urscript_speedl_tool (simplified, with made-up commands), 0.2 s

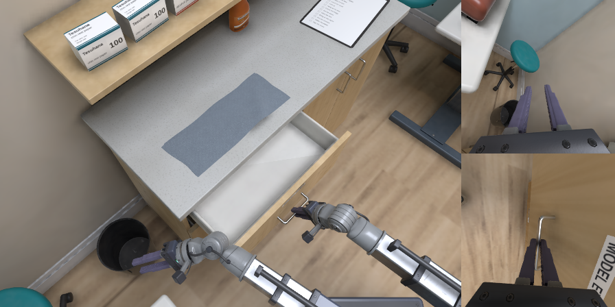R 205 1124 365, -35 87 35, -62 -50 61, 9. L -264 1020 177, -89 43 -14, -44 -78 44, 27. Camera 1865, -1 89 46, 100 1 0

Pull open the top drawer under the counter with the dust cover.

right: speedl(in_tool([0.002, -0.164, -0.092, 0.00, 0.00, 0.00]), a=5)
right: rq_move(255)
left: speedl(in_tool([0.000, 0.000, 0.000, 0.00, 0.00, 0.00]), a=5)
left: rq_move(170)
